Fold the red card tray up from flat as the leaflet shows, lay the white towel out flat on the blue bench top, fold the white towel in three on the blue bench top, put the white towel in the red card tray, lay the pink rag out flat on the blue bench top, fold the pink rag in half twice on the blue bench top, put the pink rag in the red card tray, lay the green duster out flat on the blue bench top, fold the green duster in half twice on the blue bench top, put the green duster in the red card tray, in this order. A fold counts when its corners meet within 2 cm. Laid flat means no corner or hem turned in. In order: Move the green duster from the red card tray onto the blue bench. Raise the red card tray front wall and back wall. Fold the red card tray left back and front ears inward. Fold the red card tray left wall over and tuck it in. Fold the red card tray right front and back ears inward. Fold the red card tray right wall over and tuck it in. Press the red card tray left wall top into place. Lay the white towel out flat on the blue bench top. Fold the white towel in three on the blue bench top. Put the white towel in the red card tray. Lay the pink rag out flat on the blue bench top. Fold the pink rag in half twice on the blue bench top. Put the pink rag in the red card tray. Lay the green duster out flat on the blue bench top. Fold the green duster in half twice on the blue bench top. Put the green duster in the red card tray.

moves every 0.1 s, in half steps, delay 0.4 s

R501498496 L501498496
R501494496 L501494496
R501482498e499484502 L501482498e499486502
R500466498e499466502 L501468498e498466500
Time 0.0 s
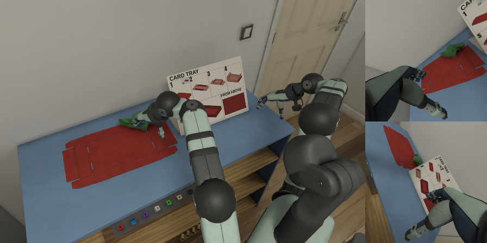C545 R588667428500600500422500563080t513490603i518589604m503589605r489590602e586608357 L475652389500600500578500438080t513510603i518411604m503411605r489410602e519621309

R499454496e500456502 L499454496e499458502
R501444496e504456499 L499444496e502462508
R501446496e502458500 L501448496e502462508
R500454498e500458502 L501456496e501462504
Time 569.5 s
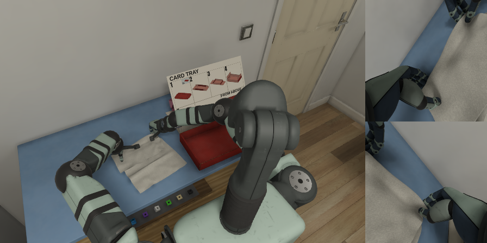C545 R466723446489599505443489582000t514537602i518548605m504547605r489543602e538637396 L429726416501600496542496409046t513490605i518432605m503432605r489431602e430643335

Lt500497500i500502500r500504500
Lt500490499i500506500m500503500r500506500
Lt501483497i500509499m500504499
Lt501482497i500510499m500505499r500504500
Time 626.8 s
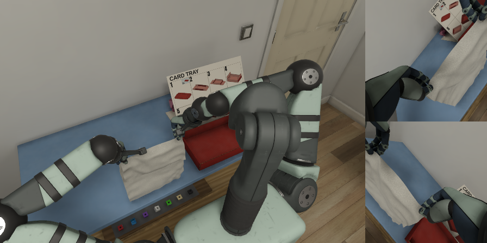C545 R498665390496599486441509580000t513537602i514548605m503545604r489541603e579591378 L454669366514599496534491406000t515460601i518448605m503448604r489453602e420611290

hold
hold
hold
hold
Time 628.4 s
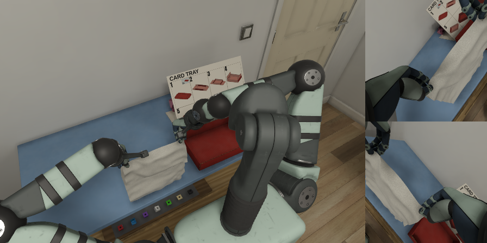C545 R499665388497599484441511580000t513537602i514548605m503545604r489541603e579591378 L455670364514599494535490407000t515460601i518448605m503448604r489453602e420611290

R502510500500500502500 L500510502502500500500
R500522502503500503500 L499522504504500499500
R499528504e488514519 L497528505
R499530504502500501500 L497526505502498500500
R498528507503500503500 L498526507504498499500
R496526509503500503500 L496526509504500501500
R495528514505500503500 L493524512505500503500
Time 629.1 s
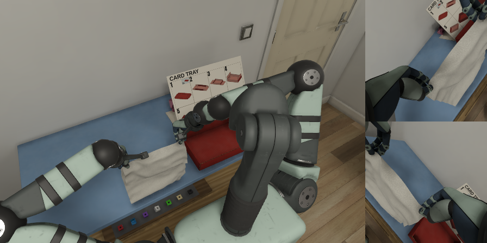C545 R498668389496599486441509580000t513537602i514548605m503545604r489541603e578593380 L455673365515599496535491407000t515460601i518448605m503448604r489453602e419613291

R492532518 L490524519505500503500
R489532523504500501500 L487528524503500503500
R486530528505500503500 L488528526505500503500
R487530530505500503500 L489528523505500503500
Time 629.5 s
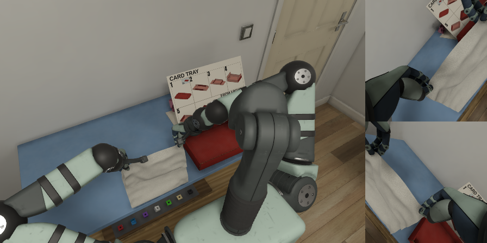C545 R497675391494599487441507580000t513537602i514548605m503545604r489541603e575595383 L454679367514599498535493407000t515460601i518448605m503448604r489453602e417616293

R489530530505500503500 L489530523505500503500
R486530528505500503500 L488530526505500503500
R485532529505500503500 L486530526505500503500
R483532531504500501500 L485530531
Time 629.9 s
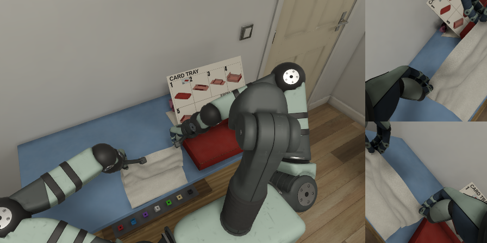C545 R494682397493599491441503581000t513537602i514548605m503545604r489541603e571599387 L450685372512599501535497407000t515460601i518448605m503448604r489453602e416619296

R485532537504500501500 L486530534502498501500
R481532538 L484530535503498503500
R481532538503502503500 L482528533505500503500
R481532538505502503500 L481530532505500503500
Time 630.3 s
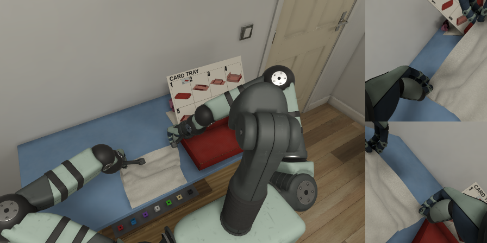C545 R490689404491599494441500581000t513537602i514548605m503545604r489541603e566604391 L447692379510599504535500406000t515460601i518448605m503448604r489453602e416623301

R481534538e478538520 L481532532
R479532540504500501500 L482532533505498503500
R481532540505502503500 L484530535
R483532537505502503500 L486528534502500501500i499516494
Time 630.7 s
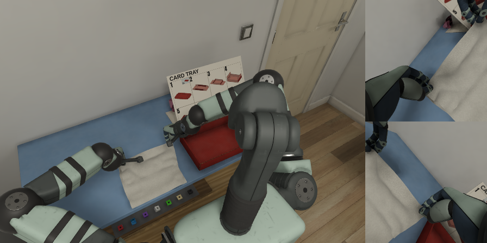C545 R486697413490599496441497581000t513537602i514548605m503545604r489541603e562611394 L443699387509599506536503407000t515460601i518448605m503448604r489453602e416627306

R482532533 L484526533505500503500
R484530533502500501500 L483526531
R484528533502500501500 L485524531502498501500
R482526535502502501500 L485524531
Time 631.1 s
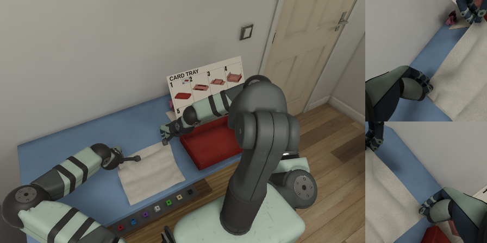C545 R481704422489599499442494581000t513537602i514548605m503545604r489541603e557618397 L438706395507599508537505407000t515460601i518448605m503448604r489453602e416632311

R484526535504502501500 L485522531502498501500e508526525
R484526533 L485522531
R483524531502500501500 L487522530502500501500
R483524529 L487522532503500503500
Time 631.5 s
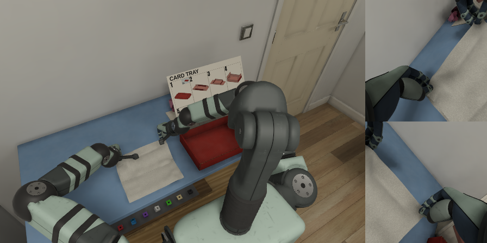C545 R476711430489599501442493581000t513537602i514548605m503545604r489541603e552625399 L434712402506599510537507407000t515460601i518448605m503448604r489453602e418636316

R485526531502502501500 L484522533
R485526533 L485522533500498502500
R485524531502502501500 L487520530
R492516517 L492512517
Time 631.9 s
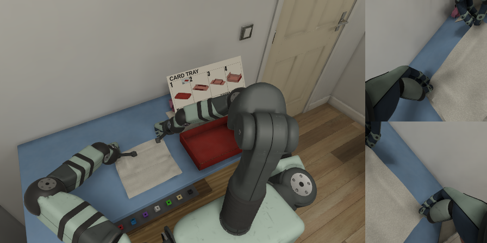C545 R472717437488599503443491582000t513537602i514548605m503545604r489541603e547632399 L431718409505599512538509408000t515460601i518448605m503448604r489453602e420640321

R499504504502500500500 L499504504502500501500
L503498497
hold
hold
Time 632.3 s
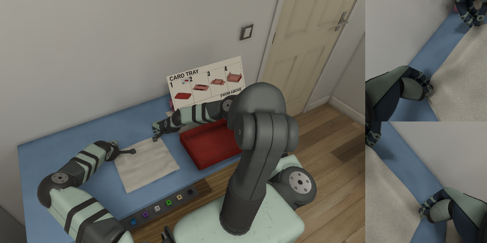C545 R468723444488599504444490582000t513537602i514548605m503545604r489541603e543638399 L427723417504599512538510408000t515460601i518448605m503448604r489453602e423644326

hold
hold
hold
R506478492498500499500 L504482493496500499500
